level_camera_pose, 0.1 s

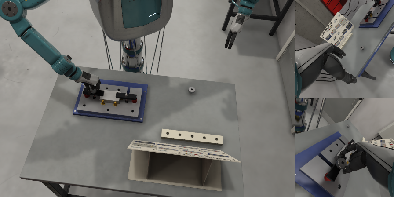R -232 1073 744, 0 100 0, 100 0 -4, 8, tips -4 31 124, 34 63 125, 7 45 71. L 448 921 956, 1 100 0, 41 0 91, 83, tips 15 2 125, 21 -95 126, 4 -96 125. Base. Camera 1180, 3 84 54, 100 -4 0
R442768436500600500600500496008t500500500i500500500m500500500 L612730489501600500541500591083t500500500i500500500m500500500 B500500500

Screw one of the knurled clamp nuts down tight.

R442768436500600500600500496000t509507501i495492498 L612730489501600500541500591082
